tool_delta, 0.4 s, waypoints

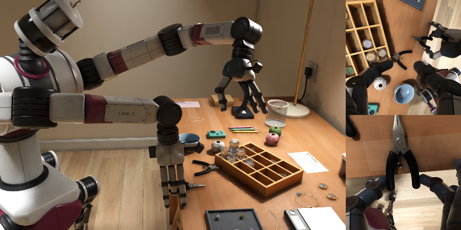R 4 566 799, 9 100 -2, 6 -2 -100, 47, tips 0 -33 145, 23 81 143, 0 31 146, -23 82 143. L 177 363 906, -19 89 -42, -92 -31 -25, 31, tips 0 25 145, 23 -102 129, 0 -24 147, -23 -102 129. Camera 576, 0 39 92, 100 0 0

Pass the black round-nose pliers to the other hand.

R501500496500500500486t500511498i500496502m500484496r500496502 L499499500500500501499t500500500i500499500m500500500r500500500
